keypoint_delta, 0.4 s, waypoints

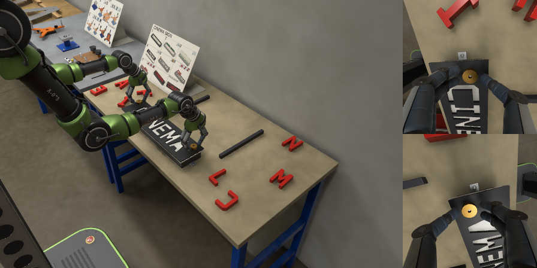R -33 881 987, -7 100 -4, -84 -8 -53, 37, tips 0 -28 146, 12 26 146, -12 26 147. L -309 881 1318, -7 100 -5, 87 9 49, 37, tips 0 28 145, 12 -26 147, -12 -26 146. Base. Camera 961, 0 64 77, 100 0 0

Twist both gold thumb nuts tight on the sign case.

R501504500486499492513501509t500508499i500494500m500493500 L500504500487498495512501509t500492500i500506500m500506500 B500500500
